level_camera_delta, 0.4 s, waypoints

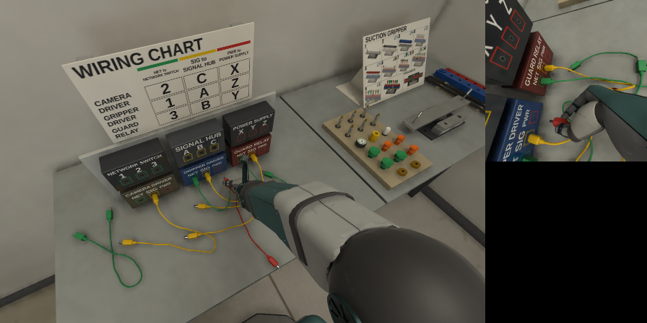R -45 626 388, -74 49 46, 65 70 30, 2, tips 15 36 124, 15 61 125, 7 45 62. Base. Head 63 53. Camera 692, 0 80 61, 100 0 0

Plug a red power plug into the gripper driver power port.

R475518541499503504498t503527488i505473488m500500501 B500500500
